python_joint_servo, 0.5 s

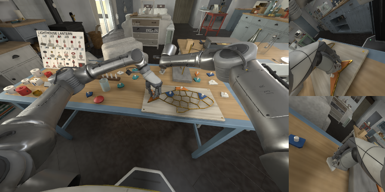R joints 96 26 -106 61 71 -46 75, 880 -52 12, 7 0 -100, 100 -5 7, 5, tips 16 37 134, 26 58 136, 7 60 136, -11 44 71. L joints 69 41 -53 104 112 -75 -47, 551 8 27, -4 -7 -100, 48 87 -8, 2, tips 17 -41 134, 26 -60 135, 7 -58 136, -12 -47 60. Torso joints 555. Base. Head 7 45. Camera 137 10 441, 69 9 -72, 13 -99 0
right.servo_j([1.669, 0.449, -1.844, 1.058, 1.233, -0.810, 1.305])
right.gripper.move(0.005)
right.move_thumb(0.016, 0.037, 0.134)
right.move_index(0.026, 0.058, 0.136)
right.move_middle(0.007, 0.060, 0.136)
right.move_ring(-0.011, 0.044, 0.071)
left.servo_j([1.208, 0.719, -0.924, 1.809, 1.951, -1.316, -0.818])
left.gripper.move(0.002)
left.move_thumb(0.017, -0.041, 0.134)
left.move_index(0.026, -0.060, 0.135)
left.move_middle(0.007, -0.058, 0.136)
left.move_ring(-0.012, -0.047, 0.060)
torso.move(0.555)
base.move(0.000, 0.000, 0.000)
head.move(0.126, 0.792)

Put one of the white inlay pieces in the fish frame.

right.servo_j([1.668, 0.450, -1.845, 1.061, 1.230, -0.810, 1.309])
right.gripper.move(0.000)
right.move_thumb(0.018, 0.052, 0.130)
right.move_index(0.024, 0.050, 0.133)
right.move_middle(0.006, 0.053, 0.132)
right.move_ring(-0.011, 0.044, 0.067)
left.servo_j([1.216, 0.721, -0.936, 1.831, 1.924, -1.311, -0.797])
left.gripper.move(0.000)
left.move_thumb(0.014, -0.050, 0.131)
left.move_index(0.024, -0.054, 0.133)
left.move_middle(0.007, -0.054, 0.134)
base.move(0.000, 0.000, 0.001)
